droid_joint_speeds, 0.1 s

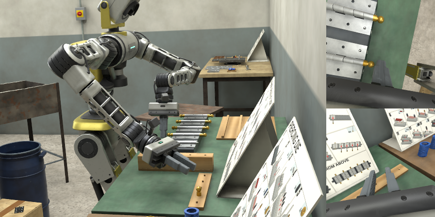R joints 49 97 -99 102 -41 -41 -34, 394 -606 77, 83 -43 -34, -46 -89 0, 24. L joints 63 0 -94 106 -122 74 15, 247 -150 40, -2 -35 -94, -100 3 1, 0. Torso joints 430. Base. Camera 541 -1776 511, -17 96 -22, 99 16 -5

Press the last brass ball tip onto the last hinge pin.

[-0.11, -0.20, -0.12, -0.36, -0.36, -0.07, 0.44, 0.78, 0.00, 0.00, 0.00, 0.00, 0.00, 0.00, 0.00, 1.00, 0.000, 0.000, 0.000, 0.00]
